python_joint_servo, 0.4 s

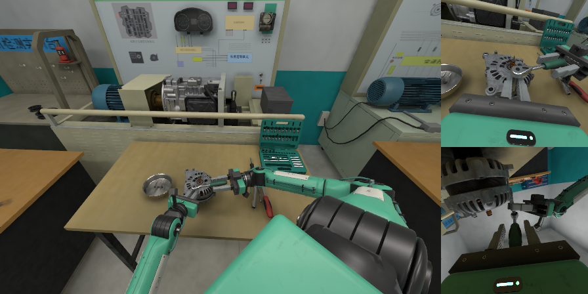R joints -14 61 -12 98 -16 50 64, 488 -358 159, 50 87 -1, -87 50 1, 42. L joints 20 -7 -52 87 -159 33 -9, 532 -281 135, 48 -82 -31, -87 -50 0, 11. Torso joints 681. Camera 118 -61 735, 59 -52 -62, -67 -75 0
right.servo_j([-0.241, 1.073, -0.201, 1.711, -0.283, 0.865, 1.126])
right.gripper.move(0.042)
left.servo_j([0.354, -0.119, -0.913, 1.522, -2.771, 0.572, -0.158])
left.gripper.move(0.011)
torso.move(0.681)

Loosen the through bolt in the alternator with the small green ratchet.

right.gripper.move(0.002)
left.servo_j([0.354, -0.119, -0.913, 1.520, -2.769, 0.571, -0.158])
left.gripper.move(0.000)
